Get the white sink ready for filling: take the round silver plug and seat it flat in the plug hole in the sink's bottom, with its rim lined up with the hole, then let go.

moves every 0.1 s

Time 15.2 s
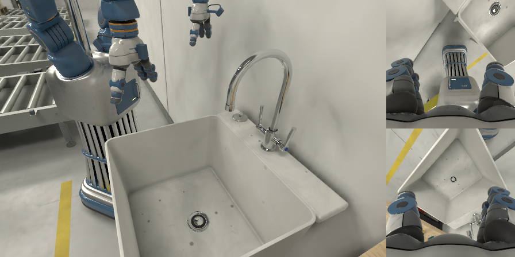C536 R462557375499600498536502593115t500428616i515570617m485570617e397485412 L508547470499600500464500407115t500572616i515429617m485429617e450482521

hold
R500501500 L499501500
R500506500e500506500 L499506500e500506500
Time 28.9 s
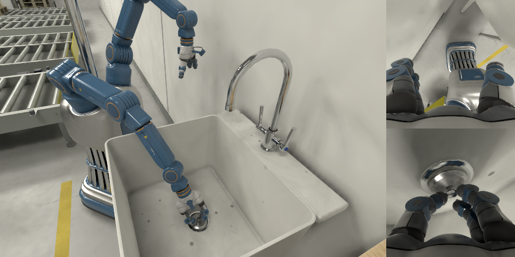C536 R507696367542583463588473540011t500483615i516518618m485515616e437597418 L494591499499600500464500407115t500572616i515429617m485429617e437513545

hold
hold
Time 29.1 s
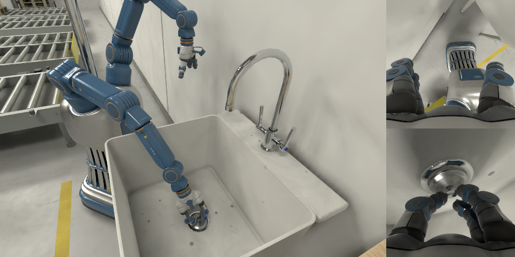C536 R507696367542583463588473540011t500483615i516518618m485515616e437597418 L494591499499600500464500407115t500572616i515429617m485429617e437513545

hold
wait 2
Ri498495498
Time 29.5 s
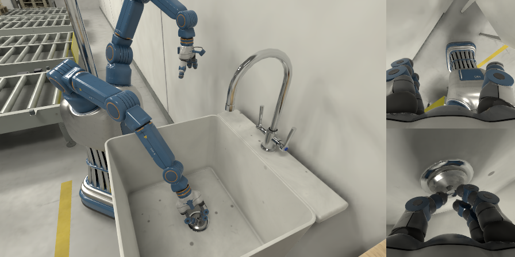C536 R507696367542583463588473540011t500483615i516518618m485515616e437597418 L494591499499600500464500407115t500572616i515429617m485429617e437513545

Rt500501500i499498499
Rt500499500i500501500
Rm500501500
Rt500498500i500502500m500502500
Rt500497500i500502500m500504500
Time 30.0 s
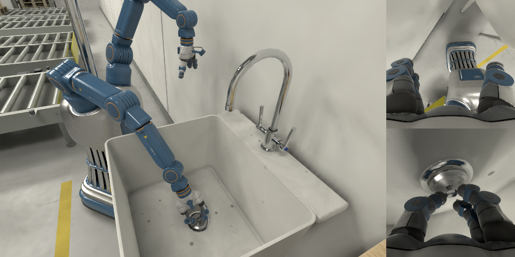C536 R507696367542583463588473540014t500482616i516520618m485516616e437597418 L494591499499600500464500407115t500572616i515429617m485429617e437513545

Rt500495500i500504500m500505500
Rt500494500i499505500m500507501
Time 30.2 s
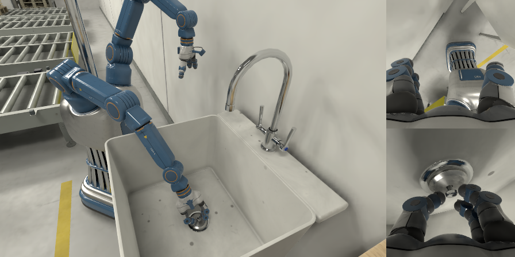C536 R507696367542583463588473540018t500479616i516522618m485518616e437597418 L494591499499600500464500407115t500572616i515429617m485429617e437513545

Ri499503500
Rt500496500
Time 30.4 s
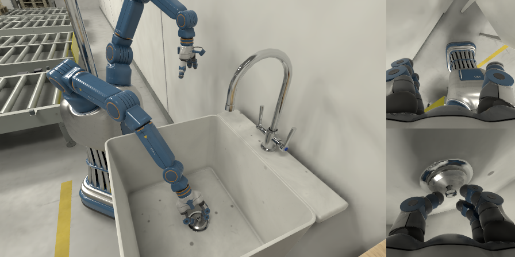C536 R507696367542583463588473540023t500477615i515524618m485522617e437597418 L494591499499600500464500407115t500572616i515429617m485429617e437513545

hold
R500494500t500491500i500505499m500507500
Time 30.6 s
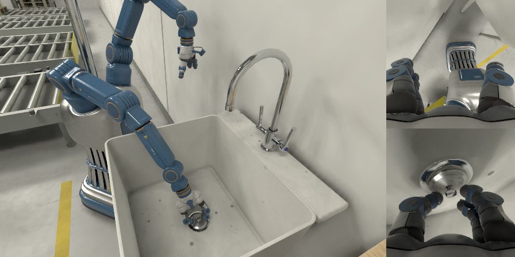C536 R507696367542583463588473540025t500476615i515524618m485523617e437597418 L494591499499600500464500407115t500572616i515429617m485429617e437513545

R500485500t500484500i500511499m500512500
R499472501t500482500i500516500m500517500
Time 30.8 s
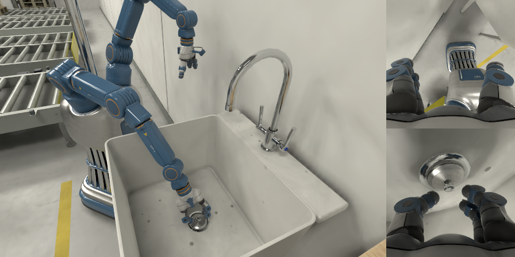C536 R507691367542583463588473540040t500467616i515529617m485529617e437594418 L494591499499600500464500407115t500572616i515429617m485429617e437513545

R498461502t500488500
R495453503501500501500
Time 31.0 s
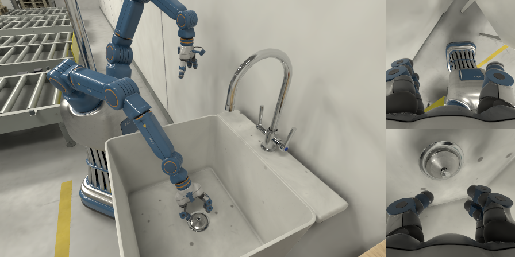C536 R507685367542583463588473540053t500460616i515536618m485536617e438585419 L494591499499600500464500407115t500572616i515429617m485429617e437513545

R491450504502500502500
R488449507502500503500
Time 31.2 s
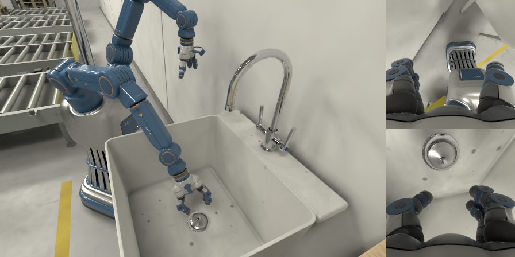C536 R504671368541584464588474540059t500458616i515540618m485540617e436573418 L494591499499600500464500407115t500572616i515429617m485429617e437513545

R485450511503500504500
R483450513504500505500
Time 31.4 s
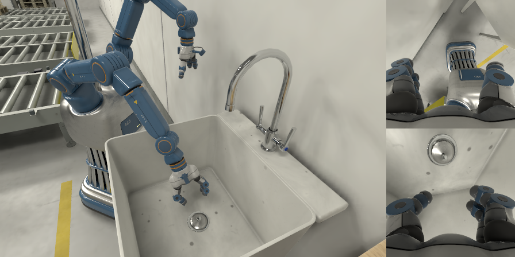C536 R501660371539586466589476539060t500458616i515540618m485540617e433562419 L494591499499600500464500407115t500572616i515429617m485429617e437513545

R483451514504500505500
R482451514504500505500
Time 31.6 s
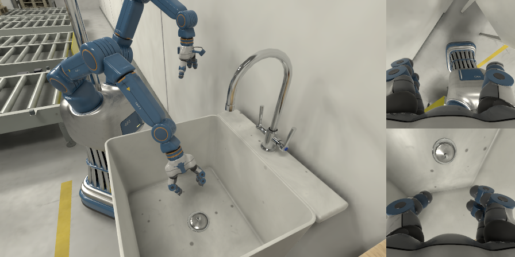C536 R497650374536588468590478538060t500458616i515540618m485540617e428552419 L494591499499600500464500407115t500572616i515429617m485429617e437513545

R482452513504500505500
R482452511504500505500
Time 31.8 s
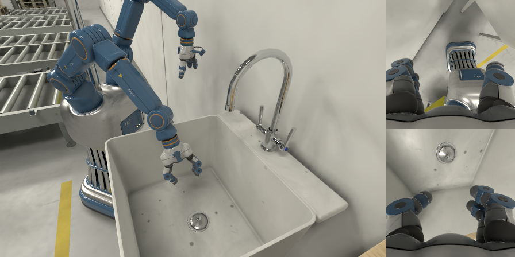C536 R493639377533590471590480538060t500458616i515540618m485540617e423543420 L494591499499600500464500407115t500572616i515429617m485429617e437513545

R482453510504499504500
R484459509503500504500
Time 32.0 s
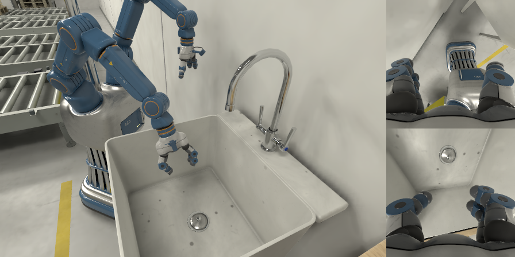C536 R489629379531591473591481538060t500458616i515540618m485540617e416536420 L494591499499600500464500407115t500572616i515429617m485429617e437513545

R488468508502500503500
R494480505502500502500
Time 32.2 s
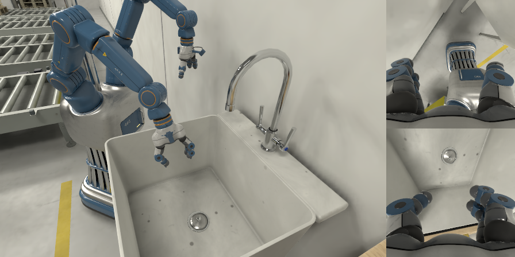C536 R487623380529592474591482537060t500458616i515540618m485540617e412531421 L494591499499600500464500407115t500572616i515429617m485429617e437513545

hold
hold
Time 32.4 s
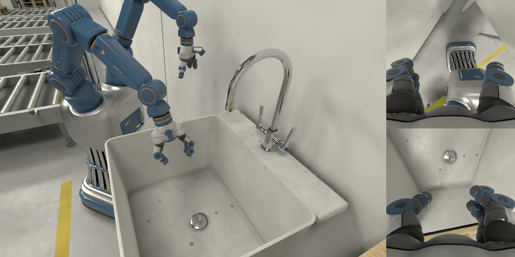C536 R487622380528593475591482537060t500458616i515540618m485540617e411530421 L494591499499600500464500407115t500572616i515429617m485429617e437513545

R500500500
hold
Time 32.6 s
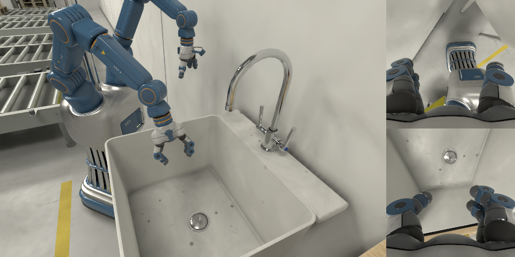C536 R487622380528593475591482537060t500458616i515540618m485540617e411531421 L494591499499600500464500407115t500572616i515429617m485429617e437513545

hold
hold
